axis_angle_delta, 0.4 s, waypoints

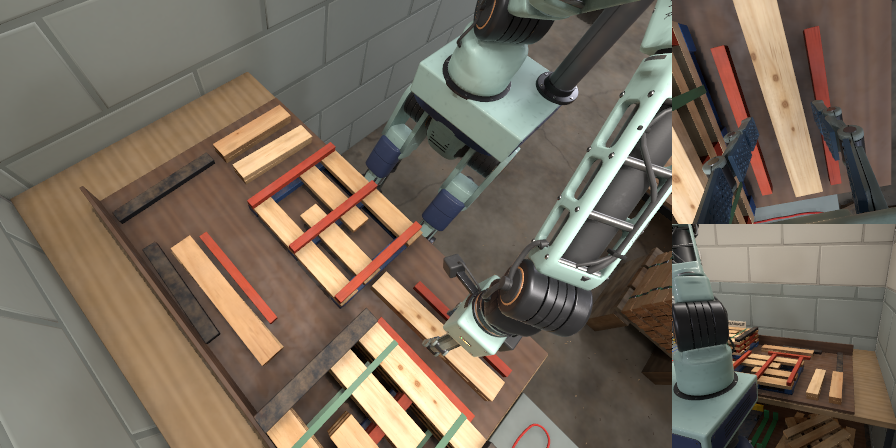R 445 308 911, -1 0 -100, -100 -4 1, 65. Base. Camera 686 197 1535, -34 -25 -91, -73 68 8

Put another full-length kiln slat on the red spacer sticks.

position: -0.2 -0.2 -1.9; rotation: 0.51 -0.61 0.61 0.1; gripper: 5.9
base: 0.0 0.0 0.0
